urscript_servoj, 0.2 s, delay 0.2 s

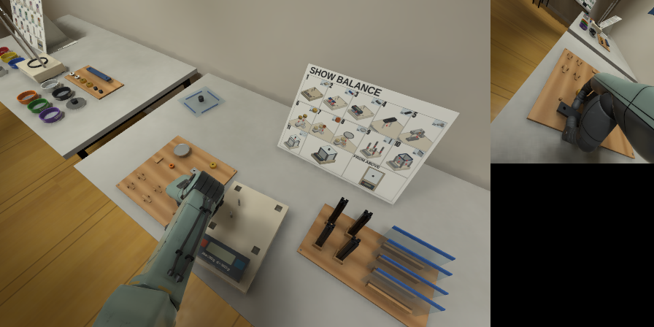R joints -44 19 52 37 -52 -71, 385 450 3, 0 0 -100, -12 99 0, 7, tips 22 37 128, 24 73 130, 8 54 78, -13 51 69. Torso joints 789. Base. Camera 347 68 661, 34 50 -79, 80 -60 -3
servoj([-0.7732, 0.3271, 0.9004, 0.6467, -0.9149, -1.2427])
rq_move(239)
set_thumb([0.022, 0.037, 0.128])
set_index([0.024, 0.073, 0.130])
set_middle([0.008, 0.054, 0.078])
set_ring([-0.013, 0.051, 0.069])
set_torso([0.789])
set_base([0.000, 0.000, 0.0000])

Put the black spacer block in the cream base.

servoj([-0.7734, 0.3020, 0.9959, 0.6160, -0.9711, -1.1914])
rq_move(247)
set_thumb([0.022, 0.039, 0.127])
set_index([0.024, 0.070, 0.129])
set_middle([0.008, 0.054, 0.077])
